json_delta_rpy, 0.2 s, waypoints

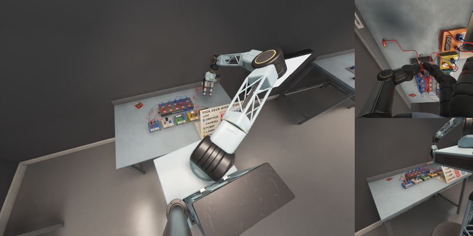R 717 -421 1066, 7 20 -98, -95 32 0, 5, tips 0 5 164, 30 125 156, 0 33 181, -30 125 157. Camera 3 175 1898, 49 -21 -85, -40 -92 0

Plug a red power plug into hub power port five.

{"arm": {"position": {"x": -4.8, "y": 29.5, "z": -5.0}, "rotation": {"roll": 6.9, "pitch": 1.2, "yaw": 0.4}, "grip": 0.00, "thumb": {"thumb_x": 0.0, "thumb_y": 3.9, "thumb_z": -2.7}, "index": {"index_x": 0.0, "index_y": 1.4, "index_z": -1.4}, "middle": {"middle_x": 0.0, "middle_y": -12.8, "middle_z": -2.7}, "ring": {"ring_x": 0.0, "ring_y": 2.1, "ring_z": -2.2}}}
